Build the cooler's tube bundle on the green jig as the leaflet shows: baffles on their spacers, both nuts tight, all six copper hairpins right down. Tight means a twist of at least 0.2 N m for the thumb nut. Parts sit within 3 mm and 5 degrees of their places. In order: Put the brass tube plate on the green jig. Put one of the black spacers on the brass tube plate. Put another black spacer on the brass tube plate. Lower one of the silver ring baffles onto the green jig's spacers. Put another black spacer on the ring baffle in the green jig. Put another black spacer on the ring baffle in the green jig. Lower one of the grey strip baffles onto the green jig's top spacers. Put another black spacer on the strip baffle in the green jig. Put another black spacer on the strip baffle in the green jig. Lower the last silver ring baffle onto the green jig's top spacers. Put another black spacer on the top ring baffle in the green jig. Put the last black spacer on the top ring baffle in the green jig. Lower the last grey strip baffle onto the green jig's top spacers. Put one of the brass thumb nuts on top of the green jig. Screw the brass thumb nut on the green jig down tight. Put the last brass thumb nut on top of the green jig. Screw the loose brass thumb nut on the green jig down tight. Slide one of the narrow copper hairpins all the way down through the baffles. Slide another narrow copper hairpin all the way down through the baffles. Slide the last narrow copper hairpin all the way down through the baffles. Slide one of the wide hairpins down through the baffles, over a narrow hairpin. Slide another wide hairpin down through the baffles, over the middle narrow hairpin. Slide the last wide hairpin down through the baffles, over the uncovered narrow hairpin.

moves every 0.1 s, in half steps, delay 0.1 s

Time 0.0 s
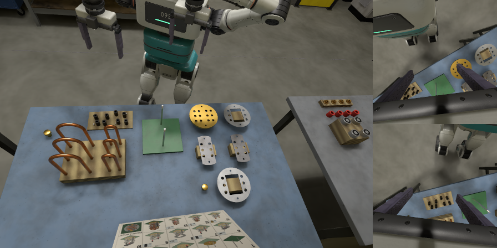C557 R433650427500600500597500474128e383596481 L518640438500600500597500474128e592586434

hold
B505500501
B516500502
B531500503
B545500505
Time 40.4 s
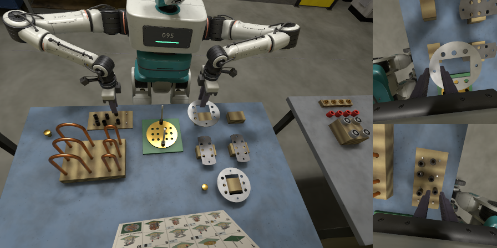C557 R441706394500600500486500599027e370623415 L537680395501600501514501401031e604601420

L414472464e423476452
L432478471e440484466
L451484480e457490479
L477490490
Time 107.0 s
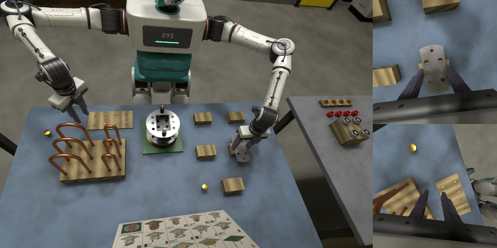C557 R408693368501600500546499589037e363624430 L595711356500600500599500514064e615620424

R383532475500524504500
R387536476500524502500
R395540476500522502500
R419542480500518502500
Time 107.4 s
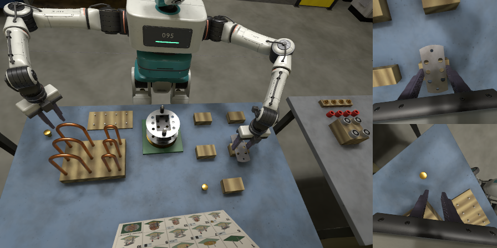C557 R383700363501600501562499579037e361628434 L595711356500600500599500514064e615620424

R447536488498512502500
R475522492498506504500
hold
hold
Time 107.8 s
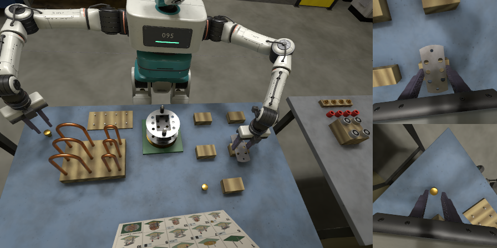C557 R373706361500600500568500574037e361629434 L595711356500600500599500514064e615620424

hold
hold
L490480501
L476458504
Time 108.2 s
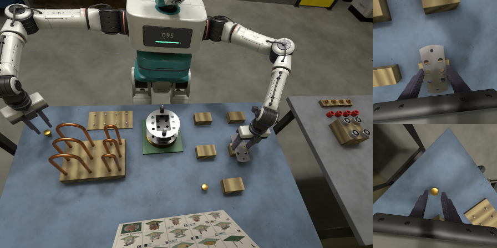C557 R373706361500600500568500574037e361629434 L595711356500600500599500514064e615620424

L447444508
L423442514e486464495
L408446517e479462488
L402452519e475466484
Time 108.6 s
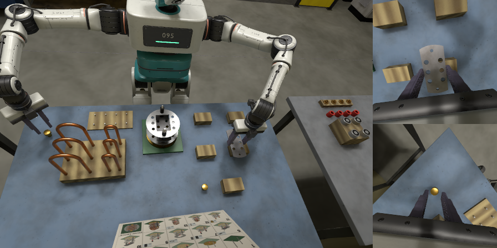C557 R373706361500600500568500574037e361629434 L582699358500600500599500514064e613613424

L400456519e470470478
L398458519e466470475
L396462518e460468475
L398462519
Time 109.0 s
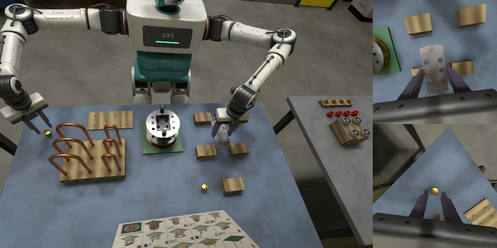C557 R373706361499600500568500574037e361629434 L560690363500600500599500514064e605606418

L396464518
L396466520
L396466520e440472472
L398466519e436470475
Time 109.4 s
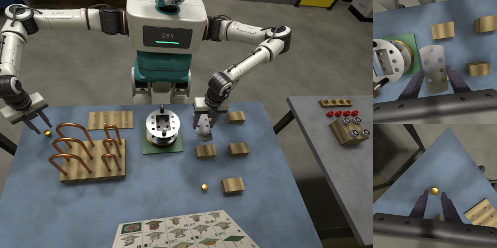C557 R373706361499600500568500574037e361629434 L537682367500600500599500514064e593600412

L401468517e433474477
L406472517e437480479
L427478515e449486484
L449484510e465490491
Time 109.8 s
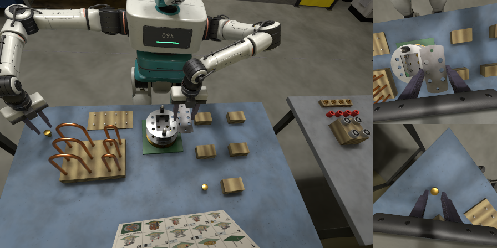C557 R373706361499600500568500574037e361629434 L516676371500600500599500514064e579595407

L474492504
L492496501
hold
hold
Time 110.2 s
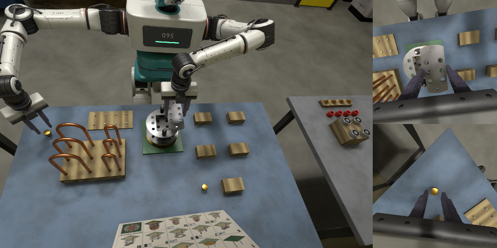C557 R373706361500600500568500574037e361629434 L511675372500600500599500514064e577595407

hold
hold
L502500500
hold
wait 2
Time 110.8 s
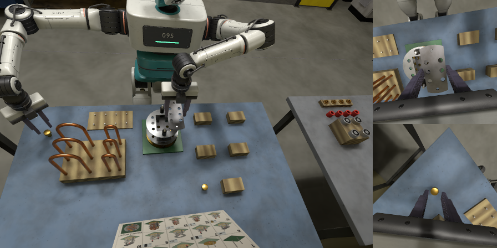C557 R373706361500600500568500574037e361629434 L511675372500600500599500514064e577595407

L476500496
L452502493
L442504492
L448502494498500500500
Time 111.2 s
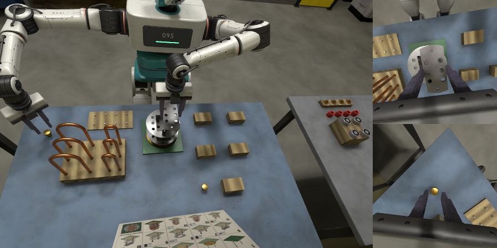C557 R373706361500600500568500574037e361629434 L503676371500600501599500514064e569596404

L470506498
L490512499
L500514498
L502512498e500500500
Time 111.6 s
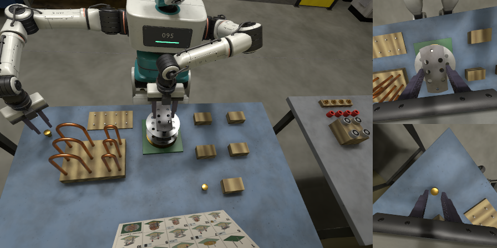C557 R373706361500600500568500574037e361629434 L499678370500600500599500514064e566597403

L502506500e498498502
Le500498502
hold
L500498500
hold
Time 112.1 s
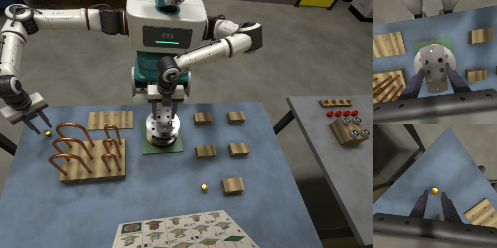C557 R373706361500600500568500574037e361629434 L500679370500600500599500514064e566597403

L502502498505500508500
L502506498509500515500
L504506498507500513500
L504508498506500504500
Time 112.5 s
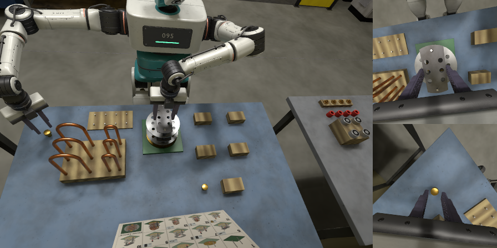C557 R373706361500600500568500574037e361629434 L500680370492600505599507514064e570601402

L504508498
L504506498498500498500
L504506498490500497500
L504508498486500495500
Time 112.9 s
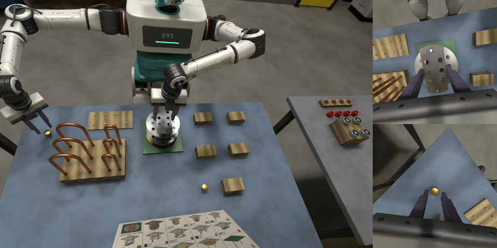C557 R373706361500600500568500574037e361629434 L500681370492600503599507514064e571601402

L502506500491500489500
L500502500499500484500
hold
hold
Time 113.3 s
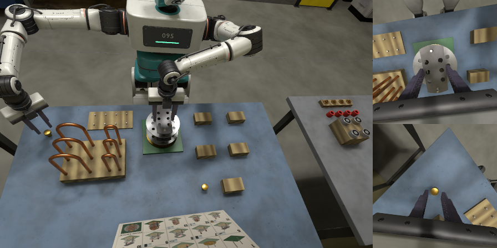C557 R373706361500600500568500574037e361629434 L499682370500600500599500514064e566599402

hold
L500502502500500500510
L500502502500500498509
hold
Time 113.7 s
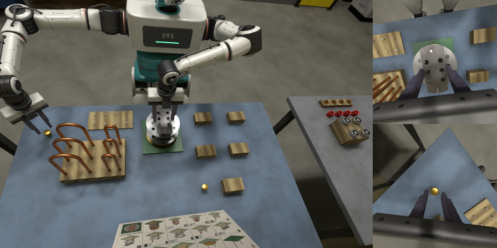C557 R373706361500600500568500574037e361629434 L500682370500600500599500514074e566599402

L500500500
hold
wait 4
L505484480498500500500
L511470459494502500500e498490504
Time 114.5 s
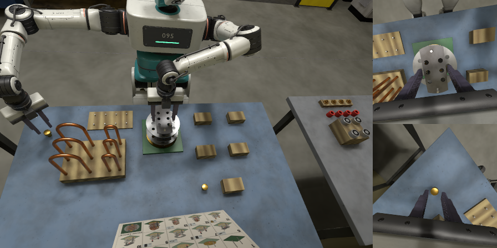C557 R373706361500600500568500574037e361629434 L500682370501600500599499514073e566599402

L525466430492504499500e500494502
L541474409490506499500e504508496
L557494400490506499500e511520493
L567514403490506499464e517526491
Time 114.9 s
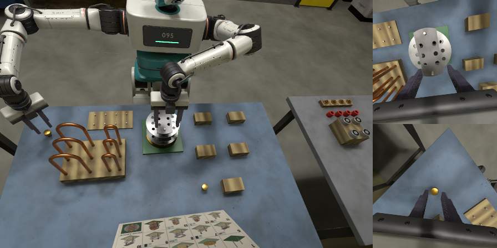C557 R373706361500600500568500574037e361629434 L506676353501600494599500510073e566600401

L571530409488506499500e521530489
L575542413488506499500e523536490
L576550419488506499500e525540492
L576556423486506499500e527542492
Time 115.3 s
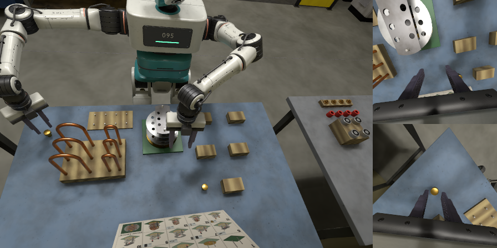C557 R373706361500600500568500574037e361629434 L522683334500599487600500506041e571608399

L573560429486508499500e525544492
L575564433488508499500e523548494
L575566437488506499500e520550495
L570564443488504501500e518550495
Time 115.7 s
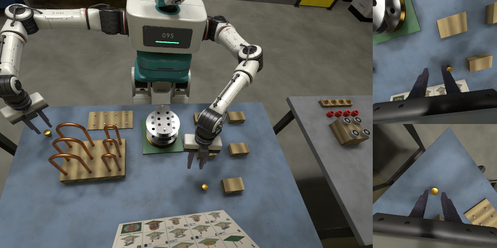C557 R373706361500600500568500574037e361629434 L539697318500598479600500500037e576619397

L555554456490504501500e510542495
L538540469492504499500
L519520483
L506506494
